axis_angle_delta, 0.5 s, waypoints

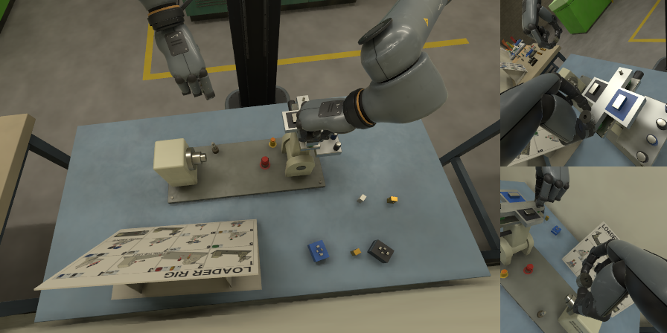R 496 -171 321, 0 0 -100, 97 26 0, 10, tips 17 28 108, 25 63 109, 6 45 64, -14 43 56. L 615 62 277, 0 0 -100, 41 91 0, 9, tips 17 -27 124, 25 -62 125, 6 -45 63, -13 -42 57. Base. Camera 881 -76 752, -40 -1 -92, 10 99 -5

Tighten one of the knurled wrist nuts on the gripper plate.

right position: 0.0 0.0 0.0; rotation: 0.65 0.74 0.18 0.1; gripper: 0.0; thumb: 0.1 0.4 -0.1; index: 0.0 -0.5 -0.2; middle: 0.0 0.0 0.0; ring: 0.0 0.0 0.0
left position: -0.1 -0.2 0.0; rotation: -0.01 0.00 -1.00 30.2; gripper: 0.0; thumb: 0.1 -1.1 -0.3; index: -0.1 1.2 -0.4; middle: 0.0 0.0 0.0; ring: 0.0 0.1 0.1
base: 0.0 0.0 0.0
